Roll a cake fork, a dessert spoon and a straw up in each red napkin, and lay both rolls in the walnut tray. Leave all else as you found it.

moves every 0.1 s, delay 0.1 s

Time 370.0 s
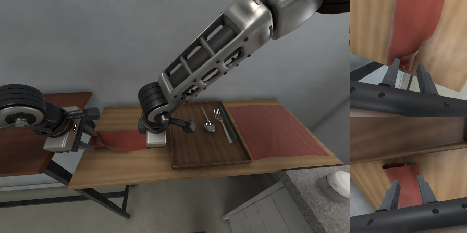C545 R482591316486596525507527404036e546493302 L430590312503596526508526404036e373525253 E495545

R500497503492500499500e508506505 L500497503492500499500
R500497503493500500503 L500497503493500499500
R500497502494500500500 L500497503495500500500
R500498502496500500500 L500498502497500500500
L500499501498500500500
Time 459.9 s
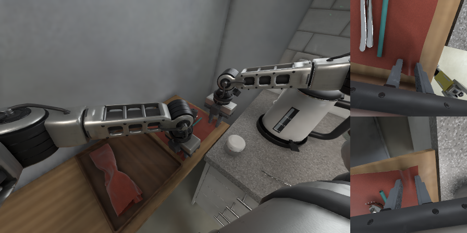C545 R542611350496600497572500430023e598530311 L506610313509599509571500430023e434545284 E478545

R499503502499500500496 L498504502500499501496
L497503502
R499503502500500500495 L497503502500500500496
R498503502 L497503503
R498503502500500501497 L497504503500500500495
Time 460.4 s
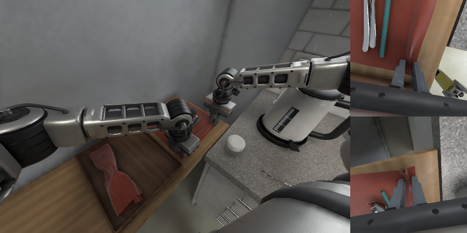C545 R541611351497600496572500430014e597530312 L505610314509599509571500430015e434545284 E478545

hold
R499503501500500500497 L497503502500500501497
R499503502 L497503503
R499503502499500500497 L497504502499500501497
R499503502 L497503502
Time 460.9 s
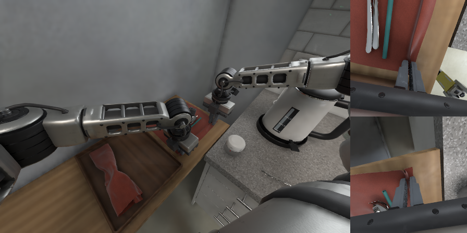C545 R540611351496600496572500430002e596530312 L505610315509599509571500430002e433545284 E478545

R499504502 L497503502500499500500
R499503502 L497504503
L497504502
hold
R500503501
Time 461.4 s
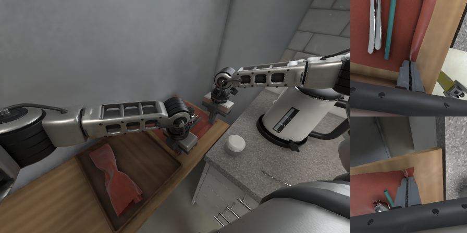C545 R540611352496600496572500430002e595530313 L504610315509599509572500430002e433545284 E478545

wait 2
R500501501 L498502501
R500499501 L498499501500500501500
R499495501501501500500 L498495502
R499491502 L498491501
R498488503499500500500 L497489501498500500500
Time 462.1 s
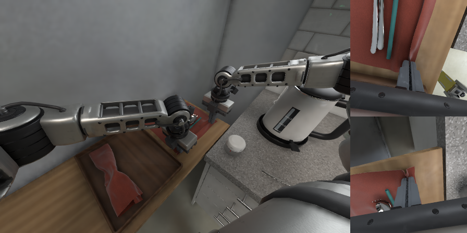C545 R539609352496600497571500430002e595530312 L503608316508599509572500430002e432544284 E478545

R497487504498500499500 L497488502497501498500
R496488505497500497500 L496489504497500497500
R495489505496500496500 L494490505496500496500
R494490506496500495500 L493492506496500496500
R493492506496500495500 L493493507496500496500
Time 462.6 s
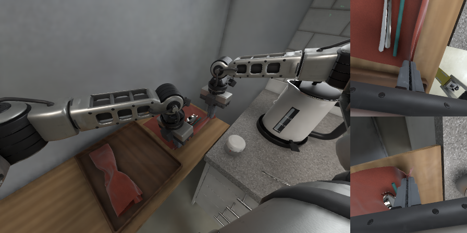C545 R537602355502600491571492430002e590527316 L501603318514599503571492430002e429542284 E478545

R493493507496500495500 L493493507495500495500
R493494508496500495500 L493494508495500495500
R493497509495500495500 L492497509496500495500
R492499509495500495500 L492499509496500496500
R492500509496500495500 L491500509495500495500
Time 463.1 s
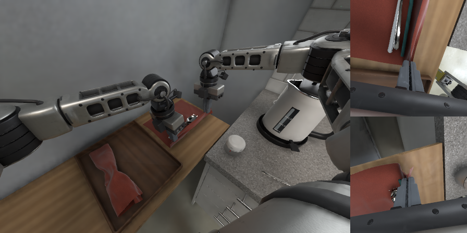C545 R533600359511598482570480431002e579527322 L497600322523597494570480431002e426543283 E478545

R492501509496500495500 L491502508495500495500
R492502508495500495500 L491502508495500495500
R491502508495500495500 L491502507495500495500
R492502508495500495500 L492503505495500495500
R494503506495500495500 L494503504495500496500
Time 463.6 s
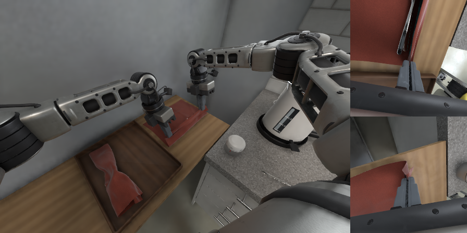C545 R528600363520594473567467434002e564529327 L492601326532593485567466434002e425547282 E478545

R496504504497500496500 L496503504496500497500
R497503502498500497500 L498502503498500498500
L499501501499500499500
L499500500
R500500501
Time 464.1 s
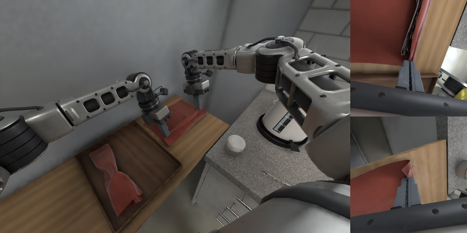C545 R527601364524592469565461435002e558531328 L491602328536592481566461436002e426548282 E478545

hold
hold
R499501501 L499501501499500499500
R498502502499499499500 L498502502499500498500
R497504504498499497500 L498503503498500497500
R496506505497500497500 L496505503497500497500
